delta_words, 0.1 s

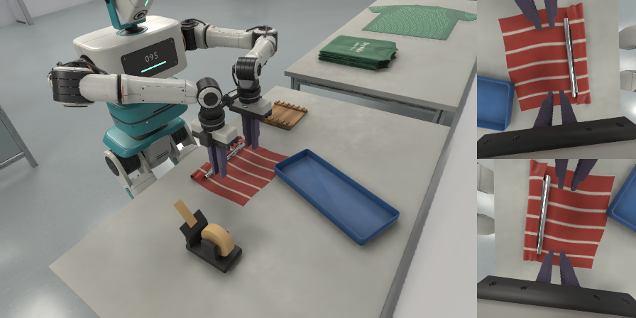R -104 615 702, -1 100 0, 80 1 -60, 16. L -4 618 833, -1 100 0, -80 0 61, 16. Base. Camera 659, -5 63 77, 100 8 0

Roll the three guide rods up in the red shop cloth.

R right 22 down 1 near 19 tipaway 0 open 5 L right 25 down 2 near 13 tipright 1 open 5 B500500500
